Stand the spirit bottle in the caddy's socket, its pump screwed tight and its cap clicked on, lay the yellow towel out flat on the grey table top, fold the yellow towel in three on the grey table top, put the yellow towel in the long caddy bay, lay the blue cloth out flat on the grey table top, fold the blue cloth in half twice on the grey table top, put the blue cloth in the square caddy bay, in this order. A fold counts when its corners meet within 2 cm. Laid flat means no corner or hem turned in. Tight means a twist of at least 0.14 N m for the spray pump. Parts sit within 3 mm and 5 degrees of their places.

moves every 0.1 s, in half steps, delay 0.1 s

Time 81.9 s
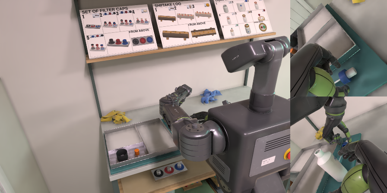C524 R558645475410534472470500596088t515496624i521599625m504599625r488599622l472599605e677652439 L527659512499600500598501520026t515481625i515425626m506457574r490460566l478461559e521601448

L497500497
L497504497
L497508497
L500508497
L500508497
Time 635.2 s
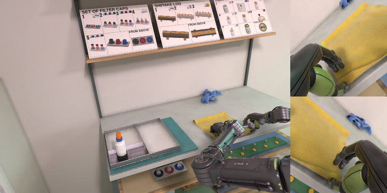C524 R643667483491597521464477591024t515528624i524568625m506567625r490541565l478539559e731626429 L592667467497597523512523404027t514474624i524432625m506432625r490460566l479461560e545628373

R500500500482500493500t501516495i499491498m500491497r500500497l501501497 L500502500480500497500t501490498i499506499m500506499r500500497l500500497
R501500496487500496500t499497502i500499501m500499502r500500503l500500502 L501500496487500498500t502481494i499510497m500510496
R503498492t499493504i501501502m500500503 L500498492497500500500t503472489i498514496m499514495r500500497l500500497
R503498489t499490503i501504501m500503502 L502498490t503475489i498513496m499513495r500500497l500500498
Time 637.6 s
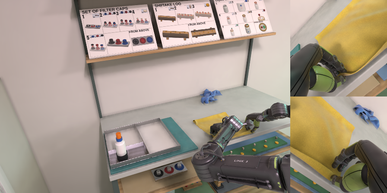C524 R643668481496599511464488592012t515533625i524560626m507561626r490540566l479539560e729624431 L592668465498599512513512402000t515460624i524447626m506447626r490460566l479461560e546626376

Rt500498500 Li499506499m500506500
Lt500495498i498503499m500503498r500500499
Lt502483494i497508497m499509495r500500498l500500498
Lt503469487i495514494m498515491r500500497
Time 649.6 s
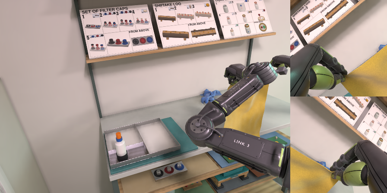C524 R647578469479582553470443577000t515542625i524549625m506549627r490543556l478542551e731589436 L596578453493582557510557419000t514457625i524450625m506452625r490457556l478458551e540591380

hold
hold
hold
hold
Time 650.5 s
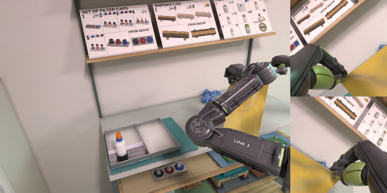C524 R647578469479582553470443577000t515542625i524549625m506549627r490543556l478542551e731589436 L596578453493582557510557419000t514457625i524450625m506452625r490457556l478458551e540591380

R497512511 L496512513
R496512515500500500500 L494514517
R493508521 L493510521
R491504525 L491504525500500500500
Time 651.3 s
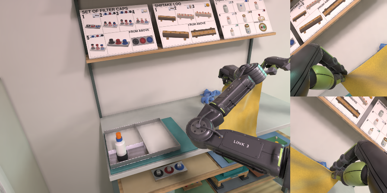C524 R644581479480583552469444577000t515542625i524549625m506549627r490543556l478542551e729591437 L593582463493583556511556418000t514457625i524450625m506452625r490457556l478458551e541594382

R491504528499500499500 L492504530
R490506530 L492504530499500499500
R491506528500500500500 L491506528
R494508525497500500500e493502501 L491508525497500500500
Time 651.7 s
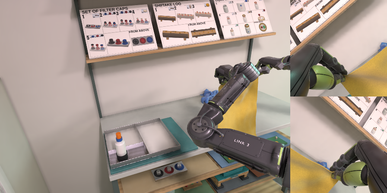C524 R641583486481584551469445578000t515542625i524549625m506549627r490543556l478542551e727592438 L591583470493584554511555417000t514457625i524450625m506452625r490457556l478458551e543594383

R494512523 L491512522
R493514521499500499500 L494512520
R493518521499500499500 L494518520497500500500
R494518520 L493518521
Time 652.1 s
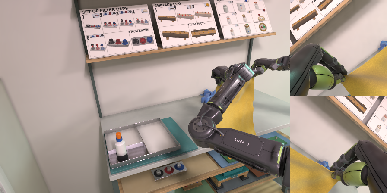C524 R640586491481585549469447579000t515542625i524549625m506549627r490543556l478542551e725593438 L589587475493585553511553416000t514457625i524450625m506452625r490457556l478458551e544595384

R495520518497500500500 L494522520497500500500
R494522517 L496524515
R494522517 L497524514499500499500
R496522513499500499500 L497522514
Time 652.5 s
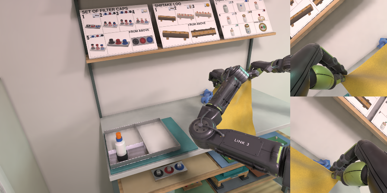C524 R638592496481586548468449580000t515542625i524549625m506549627r490543556l478542551e724595438 L588592480493586551511551415000t514457625i524450625m506452625r490457556l478458551e545597385

R497518508 L497516511500500500500
R499514504 L497512506499500501500
R501508501 L499506501
hold
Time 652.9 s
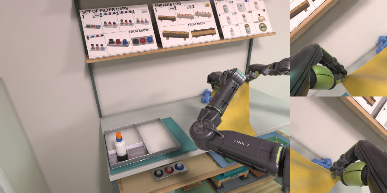C524 R638596498482586547468450580000t515542625i524549625m506549627r490543556l478542551e723598439 L587596482493587550511550414000t514457625i524450625m506452625r490457556l478458551e546600386

hold
hold
hold
hold
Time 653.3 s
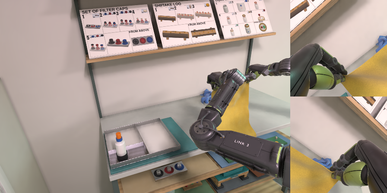C524 R638596498482586547468450580000t515542625i524549625m506549627r490543556l478542551e723598438 L587596482493587550511550414000t514457625i524450625m506452625r490457556l478458551e546600386

hold
hold
hold
L501496496
R501496496 L502496493 B501500500
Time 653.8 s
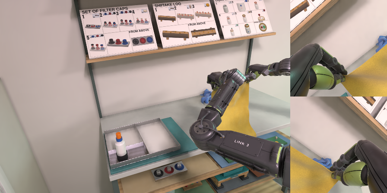C524 R638596498482586547468450580000t515542625i524549625m506549627r490543556l478542551e723598438 L587596482493587550511550414000t514457625i524450625m506452625r490457556l478458551e546600386

R502496490 L502498490 B503500500
R503498486 L504498487 B506500500
R504500485e507496499 L504498485 B508500500
R506500483 L505498482 B509500500
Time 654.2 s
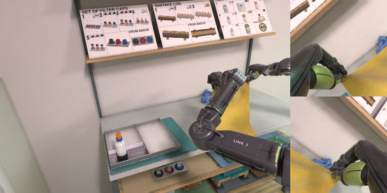C524 R638596498482586547468449580000t515542625i524549625m506549627r490543556l478542551e723598440 L587596482493586550511550414000t514457625i524450625m506452625r490457556l478458551e545600386

R506498477499500501500 L507500479 B511500500
R508496473 L509498475 B512500500
R509496472 L509498472e493496493 B513500500
R510498470 L509498469 B514500500
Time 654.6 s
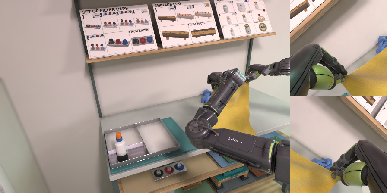C524 R638596498482586547469450581000t515542625i524549625m506550627r490543556l478542551e724598443 L587596482493586550511550414000t514457625i524450625m506452625r490457556l478458551e542600390

R510498468 L508496468 B516500500
R509498469 L509498469 B516500500
R509498469 L509498469 B516500500
R509498466 L510498468 B516500500
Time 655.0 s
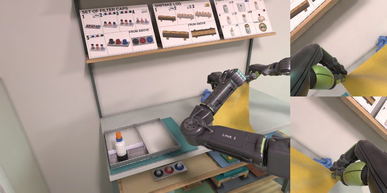C524 R638596498481586547469450581000t515542625i524549625m506550627r490543556l478542551e725598449 L587596482493586550511550414000t514457625i524450625m506452625r490457556l478458551e538600394

R509498466 L510496465 B516500500
R509498469 L510498468 B515500500
R510498470 L508498470 B515500500
R509498472e509492497 L509498472 B514500500
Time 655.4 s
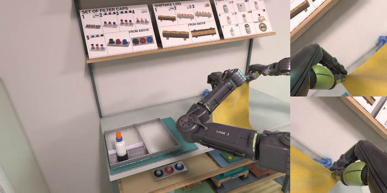C524 R638596498481586547468450580000t515542625i524549625m506550627r490543556l478542551e725598455 L587596482493586550511550414000t514457625i524450625m506452625r490457556l478458551e535600398

R508498473 L509498475 B513500500
R505496476 L506498477 B511500500
R506496480 L505498479e494494494 B509500500
R506496483 L506498483 B507500500
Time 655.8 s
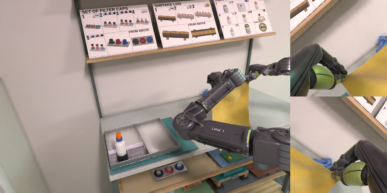C524 R638596498482587547468450581000t515542625i524549625m506550627r490543556l478542551e725597460 L587596482493586550511550414000t514457625i524450625m506452625r490457556l478458551e533600403

R506496486 L506496486 B506500500
R503498489 L504496490 B504500500
hold
L500498497
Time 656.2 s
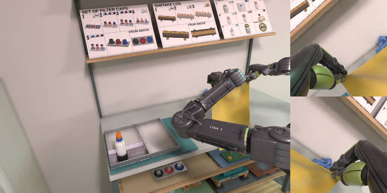C524 R638596498482587547468450581000t515542625i524549625m506550627r490543556l478542551e725597462 L587596482493586550511550414000t514457625i524450625m506452625r490457556l478458551e531600405

hold
hold
hold
hold
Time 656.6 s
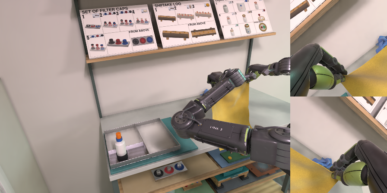C524 R638596498482587547468450581000t515542625i524549625m506550627r490543556l478542551e725598462 L587596482493586550511550414000t514457625i524450625m506452625r490457556l478458551e531600405

hold
hold
hold
hold
hold
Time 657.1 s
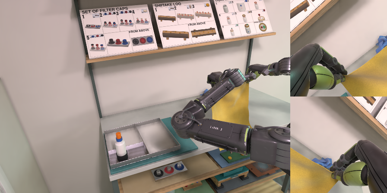C524 R638596498482587547468450581000t515542625i524549625m506550627r490543556l478542551e725598462 L587596482493587550511550414000t514457625i524450625m506452625r490457556l478458551e531600405

hold
R499506504 L497506506
R494518514 L494518514
R493528524499500499500 L493528524497500500500
R490534530 L491534531
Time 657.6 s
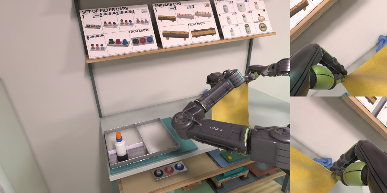C524 R637598500482587547468450581000t515542625i524549625m506550627r490543556l478542551e725599462 L586598484493587550511550414000t514457625i524450625m506452625r490457556l478458551e531601404

R488540537497500500500 L488538537
R488544539 L488544539499500499500
R485546539499500499500 L487544541
R485546539499500499500 L487546541497500500500
